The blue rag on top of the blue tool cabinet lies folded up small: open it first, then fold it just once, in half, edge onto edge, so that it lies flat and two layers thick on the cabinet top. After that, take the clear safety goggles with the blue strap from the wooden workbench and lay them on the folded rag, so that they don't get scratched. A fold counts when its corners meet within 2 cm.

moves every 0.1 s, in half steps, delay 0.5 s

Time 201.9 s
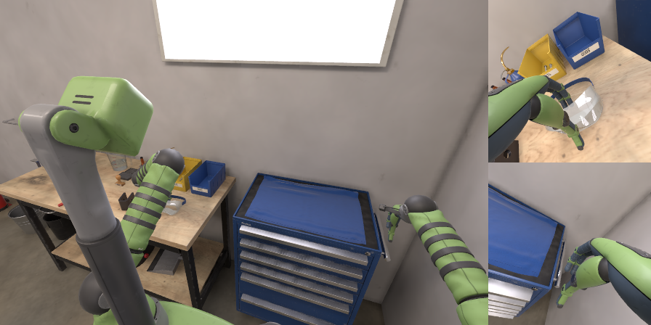C528 R639663410504600507548492587050t514508646i523574644m506573644e608628290 L387701498499600495475495403061t515497645i523421644m506421644e434593421

Lt500484502i499507498m499504498
L497492499i499508498m499505499
L497478499i499510498m500506499
L497458499t501489501m500507499e507486485
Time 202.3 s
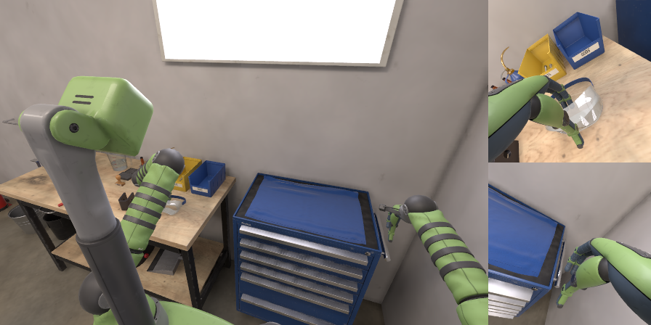C528 R639663410504600507548492587050t514508646i523574644m506573644e608628290 L387701498499600495475495403058t515497646i523425644m507423644e434593421

L499434498e510476475
L497418499
L499408498
L497406499
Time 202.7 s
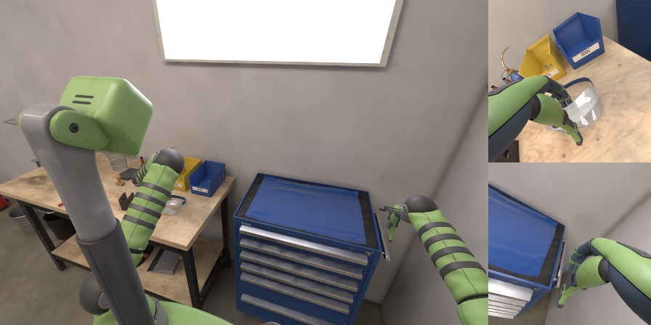C528 R639663410504600507548492587050t514508646i523574644m506573644e608628290 L387700498499600495475495403053t514492647i523425644m506423644e434593421

L497406499
L497416497
L497432499
L497454497
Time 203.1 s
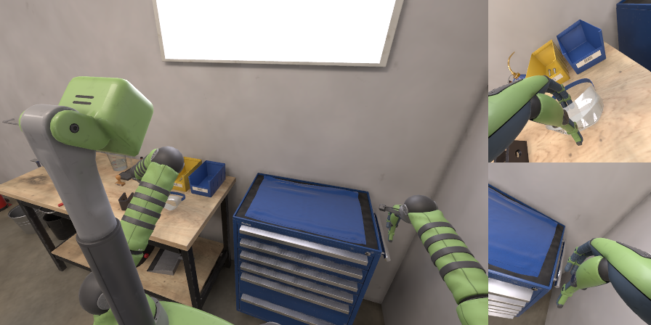C528 R639663410504600507548492587050t514508646i523574644m506573644e608628290 L387688498499600495475495403052t515492647i523425644m506423644e435588416

hold
L497490499
hold
hold
